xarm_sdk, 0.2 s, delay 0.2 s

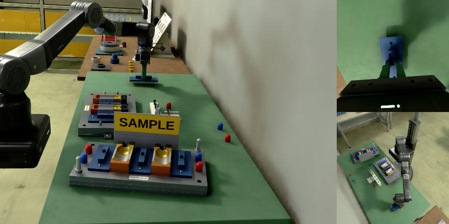R 541 590 903, 0 0 -100, 0 -100 0, 16. Base. Camera 423 -1146 1412, 13 92 -37, 99 -12 6
arm.set_servo_cartesian([540.6, 589.8, 902.8, 179.8, 0.1, 0.0])
arm.set_gripper_position(122)
base.move(0.0, 0.0, 0.0)

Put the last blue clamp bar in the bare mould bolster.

arm.set_servo_cartesian([535.4, 576.5, 915.9, 179.8, 0.1, 0.0])
arm.set_gripper_position(0)
base.move(-0.1, 0.0, 0.0)
